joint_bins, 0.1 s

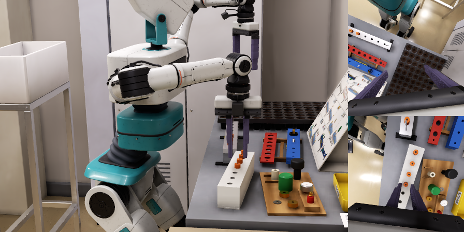R joints 116 61 -106 108 -76 93 -55, 424 -301 109, 0 0 -100, 98 19 0, 30. L joints 6 133 18 113 -41 92 -111, 317 332 262, 0 0 -100, -66 75 0, 128. Torso joints 273. Base. Camera 739 -1769 615, -32 91 -25, 95 32 -3

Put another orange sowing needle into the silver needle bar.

125 129 127 129 125 125 128 60 128 128 128 128 128 128 128 255 128 128 128 128
